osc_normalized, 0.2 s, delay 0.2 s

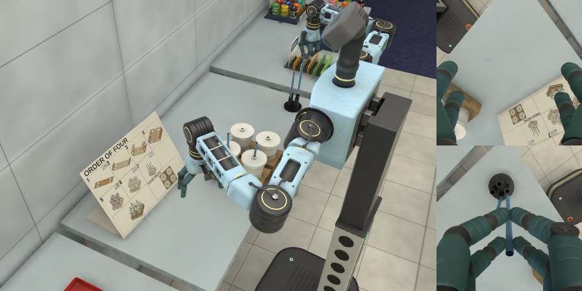R 372 -567 316, 1 0 -100, -84 54 -1, 0, tips 18 -6 131, 19 7 130, -19 11 131, -19 -11 131. L 320 400 335, 0 0 -100, 64 77 0, 105, tips 18 60 131, 19 -60 131, -19 -60 131, -19 61 131. Base. Camera -219 1170 1325, 39 -64 -66, -85 -53 0

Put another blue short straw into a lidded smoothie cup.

[-0.024, 0.304, 0.041, 0.000, 0.000, 0.000, 0.99, 0.000, 0.000, 0.000, 0.000, 0.000, 0.000, 0.000, 0.000, 0.000, 0.000, 0.000, 0.000, 0.000, 0.003, -0.001, 0.000, 0.000, 0.000, -0.87, 0.000, 0.000, 0.000, 0.000, 0.000, 0.000, 0.000, 0.000, 0.000, 0.000, 0.000, 0.000, 0.000, 0.000, 0.000]
